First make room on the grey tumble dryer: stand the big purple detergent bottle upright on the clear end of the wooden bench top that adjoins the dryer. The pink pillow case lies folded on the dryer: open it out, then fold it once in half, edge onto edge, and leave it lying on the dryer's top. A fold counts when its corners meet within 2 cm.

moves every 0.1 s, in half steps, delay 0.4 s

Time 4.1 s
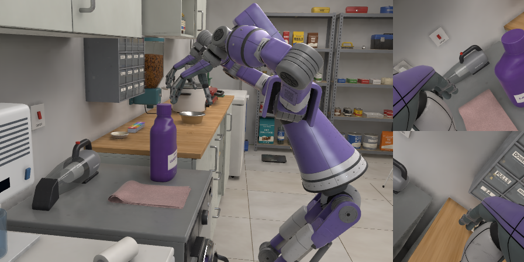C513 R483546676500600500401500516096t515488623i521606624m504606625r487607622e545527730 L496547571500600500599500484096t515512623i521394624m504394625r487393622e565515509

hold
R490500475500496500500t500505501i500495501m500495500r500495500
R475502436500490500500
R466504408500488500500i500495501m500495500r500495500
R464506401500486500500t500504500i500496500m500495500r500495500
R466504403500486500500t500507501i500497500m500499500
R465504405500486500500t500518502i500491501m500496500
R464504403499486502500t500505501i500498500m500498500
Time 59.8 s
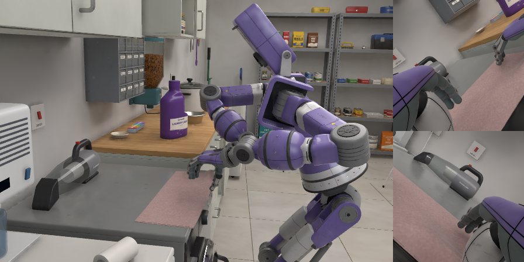C513 R506626617458591498409458495090t515494624i521599625m504599625r487600622e514558674 L507613564471593524572537442059t515490624i521416625m504416625r487415621e602566504

R491484501
hold
hold
hold
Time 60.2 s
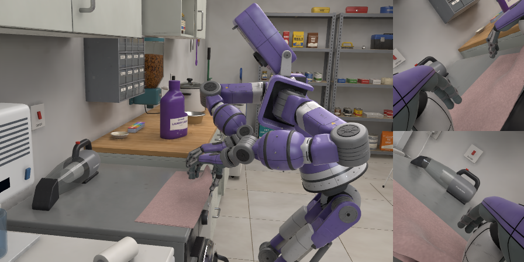C513 R505621617458591498409458495090t515494624i521599625m504599625r487600622e514554678 L507613564471593524572537442059t515490624i521416625m504416625r487415621e602565504

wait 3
R503500499t500504500i500497500m500497500r500498500
R504498499t500506500i500495500m500495500r500496500
R506496502t500506500i500495500r500496500
R504496501t500506500i500495500m500495500r500496500
R504498501t500506500i500495500m500495500r500496500
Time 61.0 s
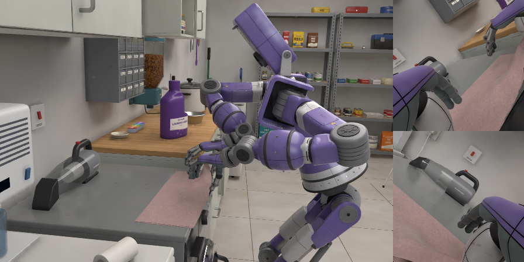C513 R504619617458591498409458495090t515494624i521599625m504599625r487600622e514553679 L507613564471593523572537442059t515490624i521416625m504416625r487415621e602565504

R504498499t500506500i500495500m500495500r500496500
R504496499t500506500i500495500m500495500r500495500
R504496501t500505500i500495500m500495500r500496500
R504496501t500505500i500495500m500495500r500495500
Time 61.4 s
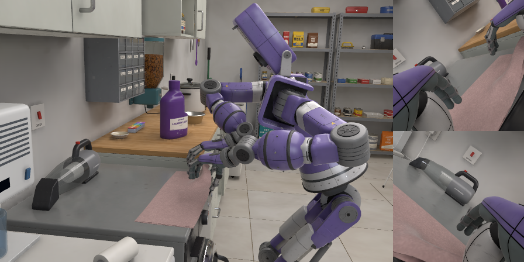C513 R505618617458591498409458495077t515501624i521593625m504594625r488595622e514552678 L507613564471593523572537442059t515490624i521416625m504416625r487415621e602565504

R504496501t500505500i500495500m500495500r500495500
R504498499t500505500i500495500m500495500r500495500
R506502500t500504500i500495500m500495500r500495500
R506504500t500504500i500495500m500495500r500495500
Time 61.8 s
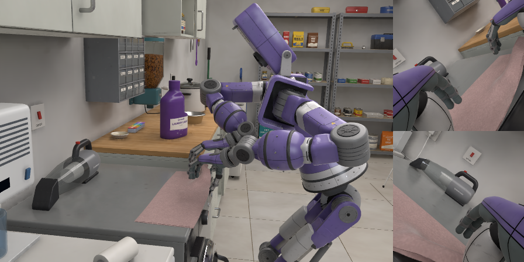C513 R506617617458591498409458495062t515509624i521585625m504587625r488589622e514552678 L507613564471593523572537442059t515490624i521416625m504416625r487415621e602565504

R506504500t500504500i500495500m500495500r500495500
R506502500t500504500i500495500m500495500r500495500
R506502502t500503500i500495500m500495500r500495500
R506504502t500503500i500495500m500495500r500495500
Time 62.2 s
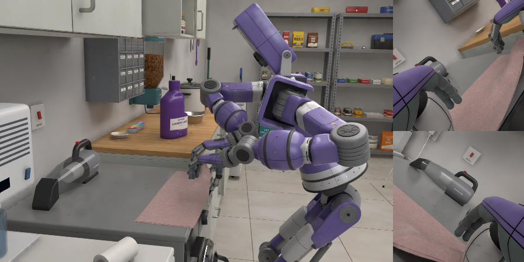C513 R507617617458591498409458495051t515514624i521579625m504580625r488583622e514552678 L507613564471593523572537442059t515490624i521416625m504416625r487415621e602565504

R506504500t500504500i500495500m500495500r500495500
R506502500i500495500m500495500r500495500
R506502500t500504500i500495500m500495500r500495500
R506504500t500504500i500495500m500495500r500495500e499512502
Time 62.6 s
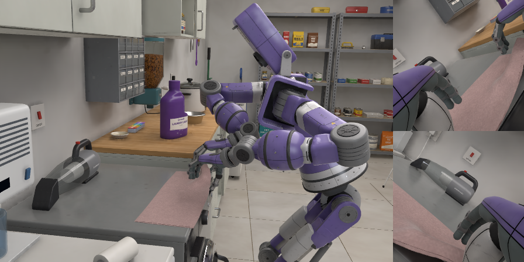C513 R508618618458591498409458495040t515518624i521573625m504574625r488576622e514553677 L507613564471593523572537442059t515490624i521416625m504416625r487415621e602565504

R504504499t500504500i500495500m500495500r500495500e501518504
R504502501t500504500i500495500m500495500r500495500e502518505
R506502502t500504500i500495500m500495500r500495500e502510501
R506504500t500504500i500494500m500495500r500495500
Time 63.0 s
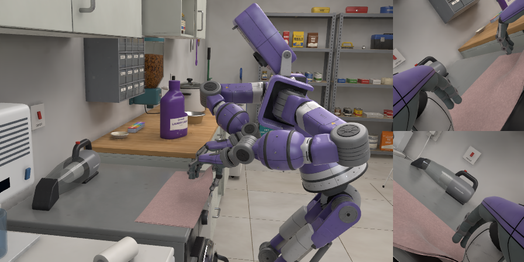C513 R509618618458591498409458495031t515522624i521567625m504569625r488571622e514554676 L507613564471593523572537442059t515490624i521416625m504416625r487415621e602565504

R506502500t500504500i500494500m500495500r500495500
R506502500t500505500i500494500m500494500r500494500e500508500
R506504500t500505500i500494500m500494500r500494500e503520503
R504504499t499505500i500494500m500494500r500494500
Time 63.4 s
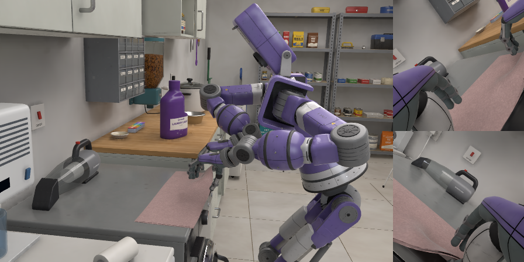C513 R510619618458591498409458495020t515526624i521561626m504562626r488565622e515557677 L507613564471593523572537442059t515490624i521416625m504416625r487415621e602566504

R504502499t499505500i500493499m500494500r500494500
R506502500t500505500i500494498m500494499r500494500
Rt500505500m500494500r500494500
R502502501t500504499i500498499m500498499r500495499
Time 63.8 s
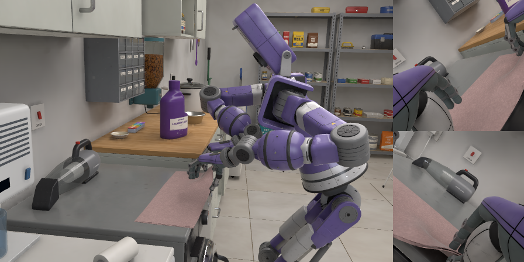C513 R512620618458591498409458495006t516533624i521553626m504554626r488557622e515560677 L507613564471593524572537442059t515490624i521416625m504416625r487415621e602566504

Rt502522493i499490496m500493497
Rt504537483i498481491m501488493
Rt507547474i497475486m502485491r500499500
hold
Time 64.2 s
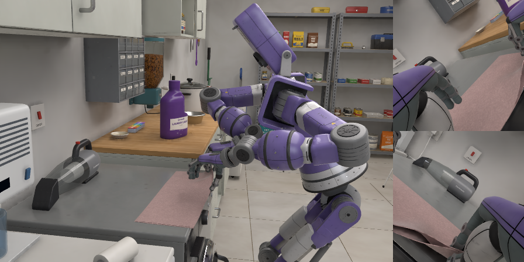C513 R513620618458591498409458495002t515532626i521548625m504550627r488549622e515561677 L507613564471593523572537442059t515490624i521416625m504416625r487415621e602566504

Rt506545475
hold
R493496502
R482492504e499474504
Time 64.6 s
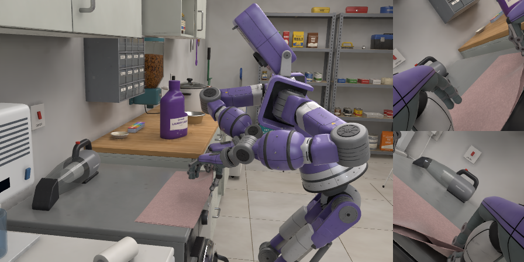C513 R513620618458591498409458495000t515535625i521548625m504549626r488547621e515561677 L507613564471593523572537442059t515490624i521416625m504416625r487415621e602566504

R475490504e497460503
R473490503e499462504
R484494503
hold
hold
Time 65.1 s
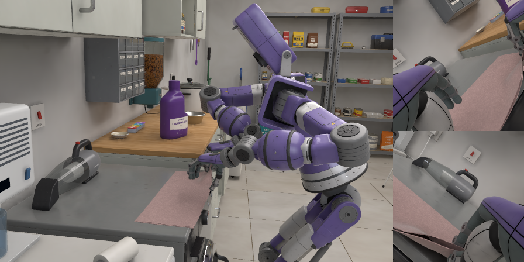C513 R511619618458591498409458495000t515536625i521548625m503549626r488547621e515558677 L507613564471593523572537442059t515490624i521416625m504416625r487415621e602566504

R498500499
hold
hold
hold
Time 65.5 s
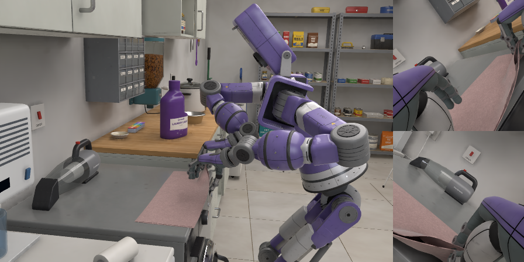C513 R508618619458591498409458495000t515536625i521548625m503550626r488547621e514553678 L507613564471593523572537442059t515490624i521416625m504416625r487415621e602566504

hold
Rt500517493i500498499m502498496r501508500
Rt497498499i501508502m502493494
Ri501508502m502491494r501508500
Ri500503500m501490492r500508499
Ri500499499m500492493r499509500
Ri499497499r499510500
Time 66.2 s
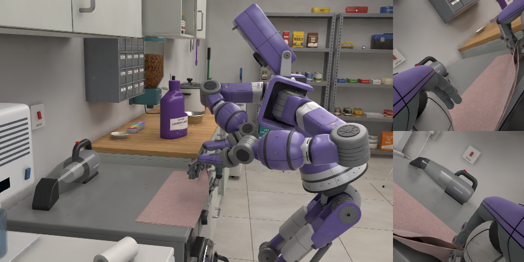C513 R507618619458591498409458495000t515536625i521549625m503550626r488547621e514553678 L507613564471593523572537442059t515490624i521416625m504416625r487415621e602566504

Ri499495497m499494493r499508501
Rm500494493
Ri500496497m500494493
Ri500494496m500494493
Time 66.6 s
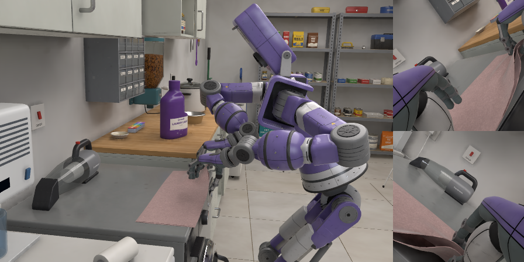C513 R507618619458591498409458495004t513531625i522556627m506545621r488558621e514553678 L507613564471593523572537442059t515490624i521416625m504416625r487415621e602566504

Ri499493496m500494493
Ri499493496m500495493
Ri499494496m500495493
Ri500496496m500497494
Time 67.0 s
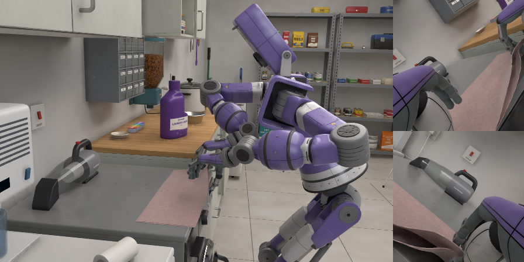C513 R507618619458591498409458495002t513529625i521550623m505541615r487567622e514553678 L507613564471593523572537442059t515490624i521416625m504416625r487415621e602566504

Ri500495496m500496493
Ri500494495m500496493
Ri499494495m501496493
Ri498494495m501496493
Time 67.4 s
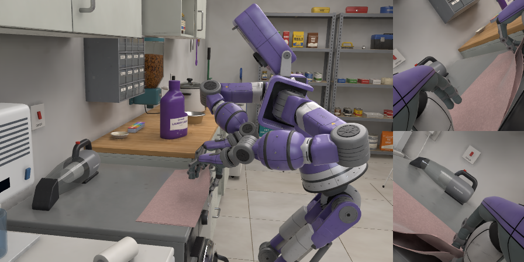C513 R507618619458591498409458495000t512528625i520545620m505539610r487567622e514553678 L507613564471593523572537442059t515490624i521416625m504416625r487415621e602566504

Ri497495495m500496493
Ri497495495m500496493
Ri498495494m500497492
Ri498495494m500497493
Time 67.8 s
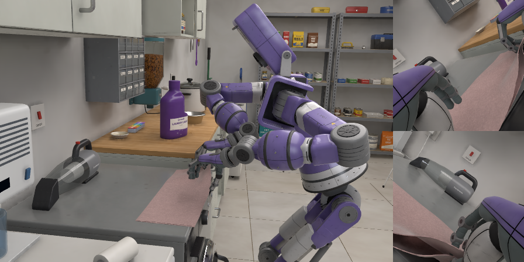C513 R507618619458591498409458495000t512527625i522542617m505538605r487567622e514553678 L507613564471593523572537442059t515490624i521416625m504416625r487415621e602566504

Ri499495494
Ri499495494m500498496
Ri500495493
Ri500495493
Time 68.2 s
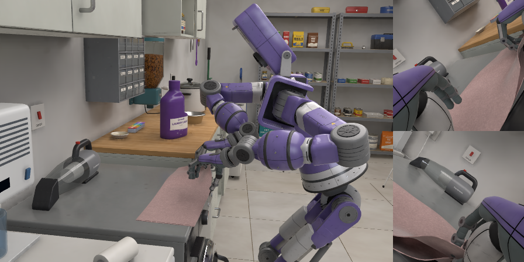C513 R507618619458591498409458495000t511527625i520540613m505536600r487567622e514553678 L507613564471593523572537442059t515490624i521416625m504416625r487415621e602566504

Ri500495493
Ri499494493
Ri499495493
Ri499495492
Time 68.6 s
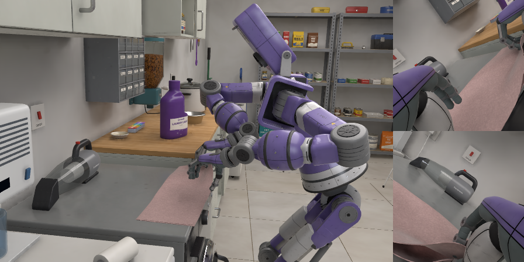C513 R507618619458591498409458495000t511527625i520538609m505536597r487567622e514553678 L507613564471593523572537442059t515490624i521416625m504416625r487415621e602566504

hold
Ri500495492
hold
hold
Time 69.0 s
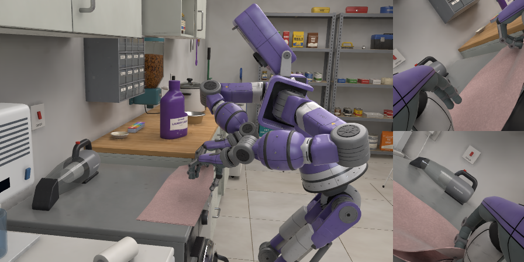C513 R507618619458591498409458495000t511526625i520537606m505536596r487567622e514553678 L507613564471593523572537442059t515490624i521416625m504416625r487415621e602566504

hold
hold
hold
hold
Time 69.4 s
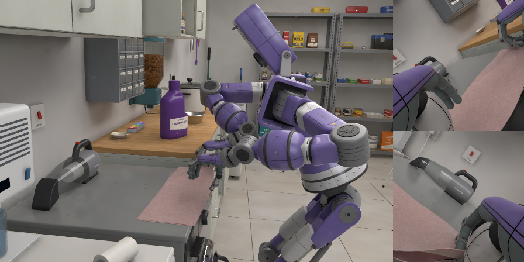C513 R507618619458591498409458495000t511526625i520535601m505536596r487567622e514553678 L507613564471593523572537442059t515490624i521416625m504416625r487415621e602566504

hold
hold
hold
hold
Rt501514499
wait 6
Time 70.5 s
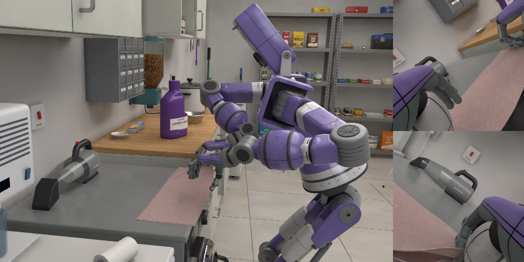C513 R507618619458591498409458495000t511526626i520536601m505538598r487568622e514553678 L507613564471593523572537442059t515490624i521416625m504416625r487415621e602566504

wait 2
R494484500501500498500
R485468499501500492500
R477454498500500487500
R471446498501500485500
R465444496502500482500
R459444496502500477500
R453446494501500473500
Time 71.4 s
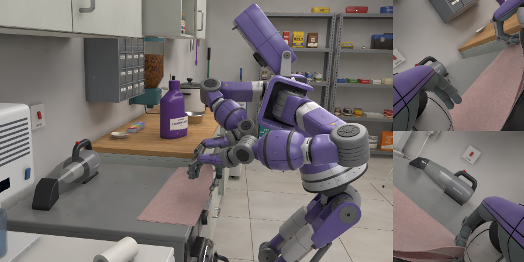C513 R506615619460592498408460495000t511526626i520536601m505538598r487568622e515550680 L507613564471593524572537442059t515490624i521416625m504416625r487415621e602566504

R455452495501500473500
R472468497500500483500
hold
hold
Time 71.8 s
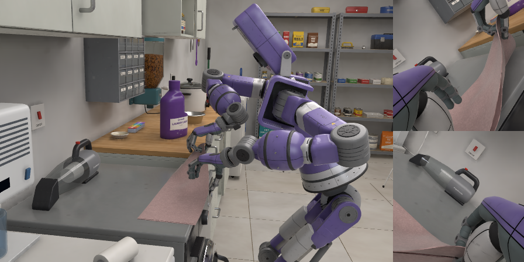C513 R500605618471596499404471495000t511526626i520536601m505538597r487568622e517539689 L507613564471593524572537442059t515490624i521416625m504416625r487415621e602566504

hold
hold
hold
hold
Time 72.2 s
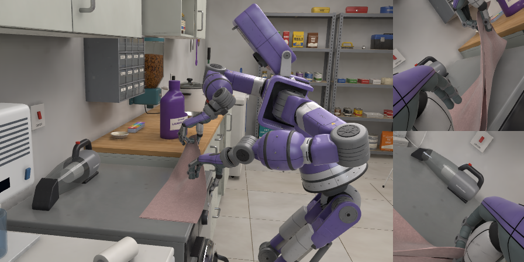C513 R493596617486599499401486495000t511526626i520536601m505538597r487568622e519535693 L507613564471593523572537442059t515490624i521416625m504416625r487415621e602566504

hold
hold
Ri499495491m500496494
hold
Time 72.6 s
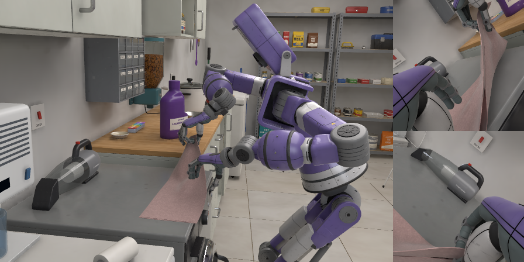C513 R493597617486599499401486495000t511526626i520536601m505538597r487568622e519535693 L507613564471593523572537442059t515490624i521416625m504416625r487415621e602566504

hold
hold
hold
hold
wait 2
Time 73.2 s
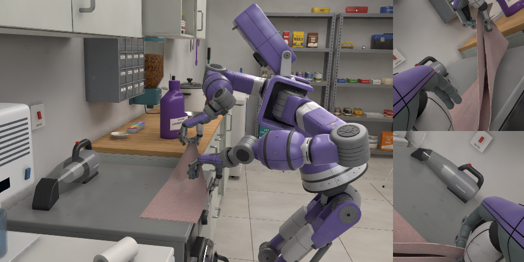C513 R493597617486599499401486495000t511526626i520537599m505537594r487568622e519535693 L507613564471593523572537442059t515490624i521416625m504416625r487415621e602566504

hold
hold
hold
hold
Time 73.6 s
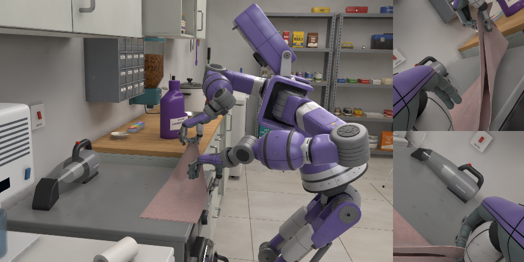C513 R493597617486599499401486495000t511526626i520537599m505537594r487568622e519535693 L507613564471593523572537442059t515490624i521416625m504416625r487415621e602566504

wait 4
Ri500494491m501497495
hold
Ri500494490
hold
Ri499494490
hold
hold
Rm500497496
hold
hold
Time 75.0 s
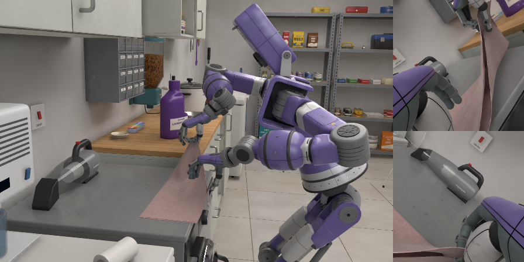C513 R493597617486599499401486495000t511526626i520537597m506537593r487568622e519535693 L507613564471593523572537442059t515490624i521416625m504416625r487415621e602566504

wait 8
R489486488502500488500
R481470476502500477500
R477464469501500473500
R478466471500500475500
R487478483500498483500
hold
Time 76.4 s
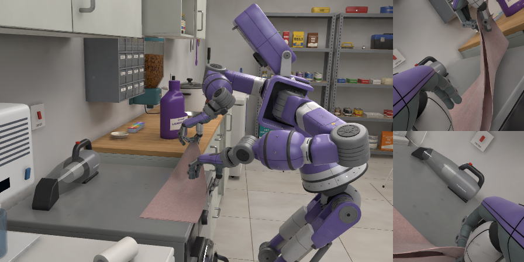C513 R493596617489599500401489495000t511526626i520536596m506536593r487568622e519534692 L507613564471593523572537442059t515490624i521416625m504416625r487415621e602566504

hold
hold
hold
hold
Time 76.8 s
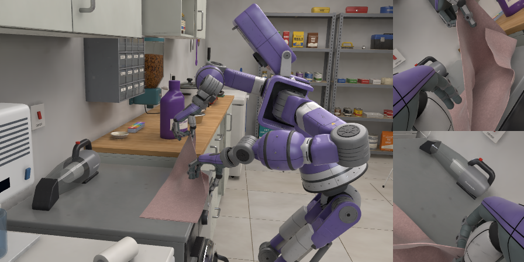C513 R489589611507600500400507495000t511526626i520536596m506536593r487568622e518532688 L507613564471593523572537442059t515490624i521416625m504416625r487415621e602566504

R500500500
hold
hold
hold
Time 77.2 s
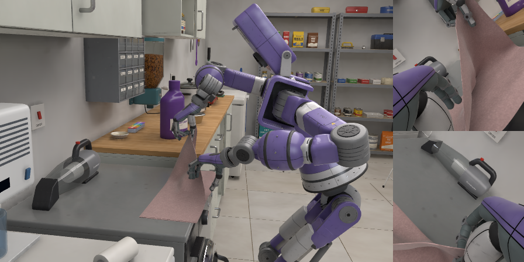C513 R489589611507600500400507494000t511526626i520536596m506536593r487568622e518532688 L507613564471593523572537442059t515490624i521416625m504416625r487415621e602566504

hold
hold
hold
hold
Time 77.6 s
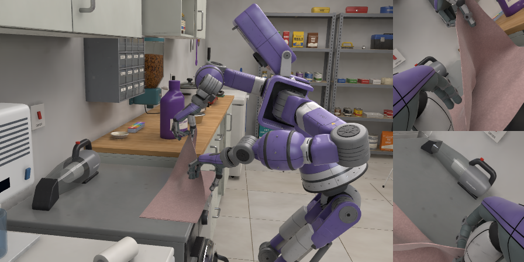C513 R489589611507600500400507494000t511526626i520536596m506536593r487568622e518532688 L507613564471593523572537442059t515490624i521416625m504416625r487415621e602566504

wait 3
L494516504500496500500t500501500i500499500m500499500r500499500
L489532509500492500500t500504500i500496500m500495500r500496500
L479534512501490503500t500504500
L469528510501488503500i500497500m500497500
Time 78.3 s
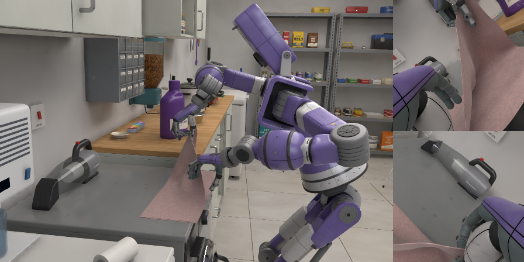C513 R489589611507600500400507494000t511526626i520536596m506536593r487568622e518532688 L507613564471593523572537442059t515490624i521416625m504416625r487415621e602566504

L461518508503490503500
L458508500502490505500
L467502480502486505500
L481500462501482503500
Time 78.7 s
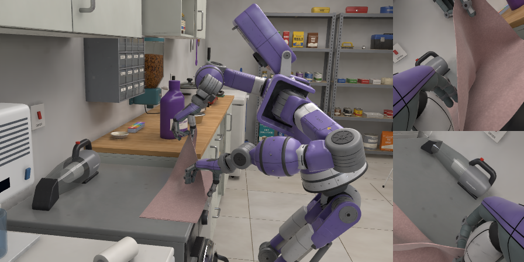C513 R489589611507600500400507494000t511526626i520536596m506536593r487568622e518532688 L503619566469592522575538446066t515494624i521413625m504412625r487412621e599569504

L489500452501480503500
L490500450501480503500
L490498448499478502500
L494500449499480502500
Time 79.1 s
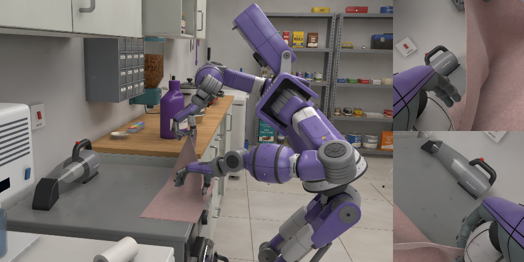C513 R489589611507600500400507494000t511526626i520536596m506536593r487568622e518532688 L495621564464591521579541455067t515494624i521412625m504412625r487412621e595578506

L494500451499482502500
L494500449501480503500
L494500449501480503500
L494500451499482502500
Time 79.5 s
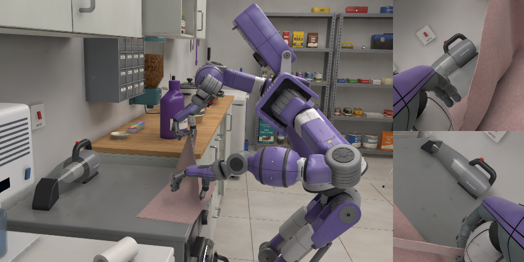C513 R489589611507600500400507494000t511526626i520536596m506536593r487568622e518532688 L493621553460590515584543468067t515494624i521412625m504412625r487412621e601582509

L494498451499482502500
L494498451499482502500
L495500460499484502500
L496500469499488502500
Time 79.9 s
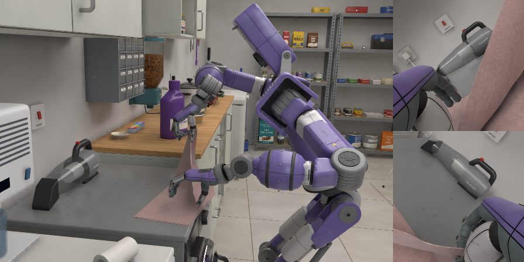C513 R489589611507600500400507494000t511526626i520536596m506536593r487568622e518532688 L492621542457590510587544480067t515494624i521412625m504412625r487412621e605585512

hold
L499500496500498500500
L500500500
hold
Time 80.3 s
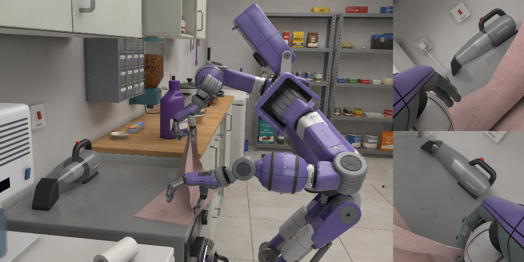C513 R489589611507600500400507494000t511526626i520536596m506536593r487568622e518532688 L490621532455589505589545491067t515494624i521412625m504412625r487412621e607589515

hold
hold
hold
hold
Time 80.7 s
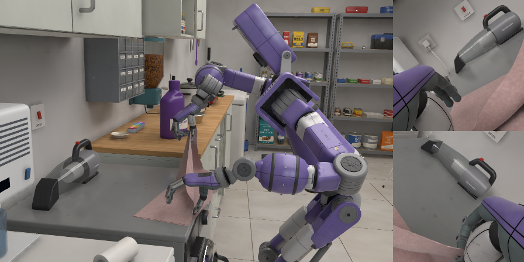C513 R489589611507600500400507494000t511526626i520536596m506536593r487568622e518532688 L490621531455589504589545492067t515494624i521412625m504412625r487412621e607590516

hold
hold
hold
hold
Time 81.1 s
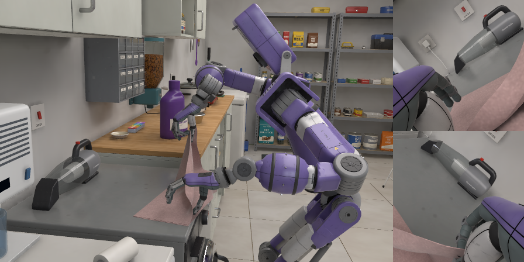C513 R489589611507600500400507494000t511526626i520536596m506536593r487568622e518532688 L490621531455589504589545492067t515494624i521412625m504412625r487412621e607590516

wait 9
L501498498t500499500i500502500m500501500r500501500
L501498496t500495500i500506500m500505500r500505500
L502498494
L504498495t500495500i500506500m500505500r500505500
L504498495t500496500i500505500m500505500r500505500
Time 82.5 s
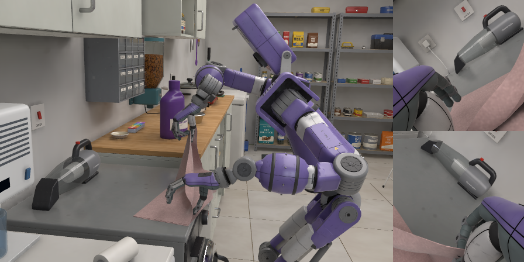C513 R489589611507600500400507494000t511526626i520536596m506536593r487568622e518532688 L490621531455589504589545492067t515494624i521412625m504412625r487412621e607590516

L504496495t500496500i500505500m500505500r500505500
L503496492t500496500i500505500m500505500r500505500
L502498494t500496500i500505500m500505500r500505500
L502498494t500496500i500505500m500505500r500505500
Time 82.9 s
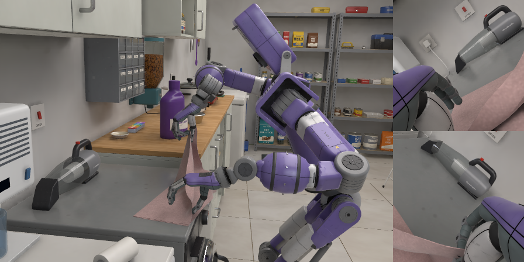C513 R489589611507600500400507494000t511526626i520536596m506536593r487568622e518532688 L491620530455589504589545492056t515489624i521419625m504417625r487417621e608588515

L504498495t500496500i500504500m500505500r500505500
L506500496t500496500i500504500m500505500r500505500
L505502498t500496500i500504500m500505500r500505500
L506504500t500496500i500504500m500505500r500505500
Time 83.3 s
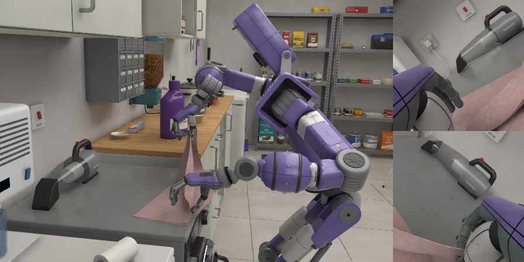C513 R489589611507600500400507494000t511526626i520536596m506536593r487568622e518532688 L491620529455589504589545492044t515484624i521426625m504424625r487424621e608587515

L506504500t500495500i500504500m500505500r500505500
L506502500t500495500i500504500m500505500r500505500
L504502499t500495500i500504500m500505500r500505500
L504502499t500495500i500504500m500505500r500505500
